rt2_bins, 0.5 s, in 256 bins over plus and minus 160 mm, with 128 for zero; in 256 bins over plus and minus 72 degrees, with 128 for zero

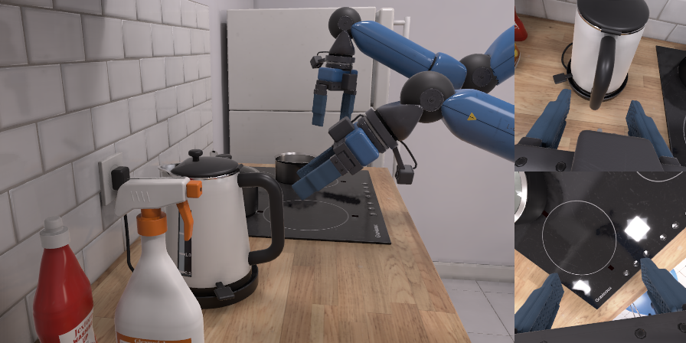R 680 -216 228, 9 1 -100, -63 -77 -7, 94. L 723 196 191, 79 -3 -62, -3 -100 0, 70. Camera 692 904 401, 15 -95 -26, -99 -15 -1

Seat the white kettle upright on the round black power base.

0 128 128 128 128 128 128 0 108 128 139 128 126 127 65
